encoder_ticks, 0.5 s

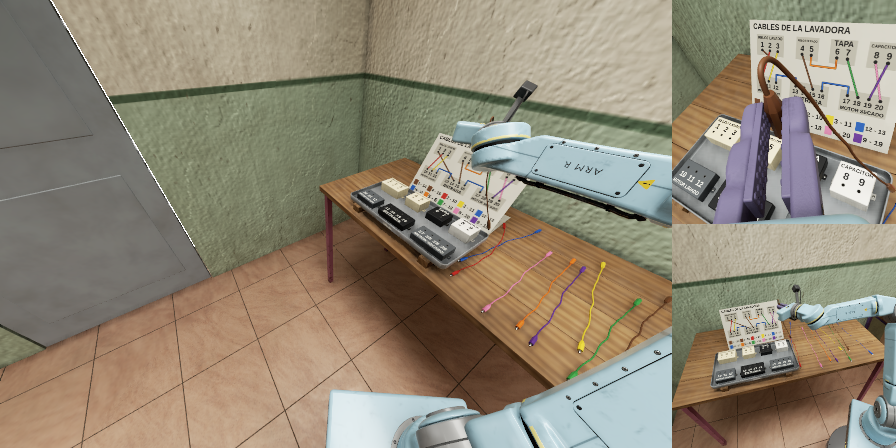R joints 79 36 102 106 75 -61 109, 611 -150 441, 92 -38 -12, -38 -92 0, 9. Torso joints 463. Base. Camera 25 190 620, 76 5 -65, 6 -100 0
2946,2462,3210,3256,2901,1351,3287,9,463,0,0,2048

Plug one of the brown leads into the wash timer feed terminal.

2921,2448,3196,3262,2907,1329,3317,0,464,0,0,2048
